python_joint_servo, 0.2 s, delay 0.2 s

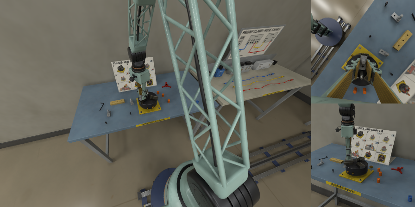R joints -12 32 117 0 32 71, 679 135 153, -1 0 -100, 86 51 -1, 25. Torso joints 167. Camera 56 190 745, 65 -17 -74, -26 -97 0
arm.servo_j([-0.206, 0.562, 2.037, 0.000, 0.551, 1.242])
arm.gripper.move(0.025)
torso.move(0.167)

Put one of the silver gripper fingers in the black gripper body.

arm.servo_j([-0.207, 0.567, 2.040, -0.004, 0.540, 1.247])
arm.gripper.move(0.000)
